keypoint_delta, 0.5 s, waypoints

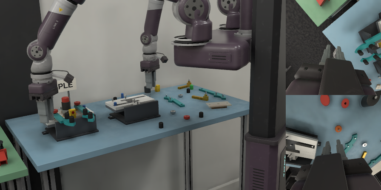R 18 433 1696, 0 100 0, 52 0 85, 22. L -332 385 1138, -1 100 -1, 29 1 96, 21. Base. Camera 527, -1 27 96, 100 5 0

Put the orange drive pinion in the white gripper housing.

R494547536500501500498501501 L500500500499500500499500500 B500500500
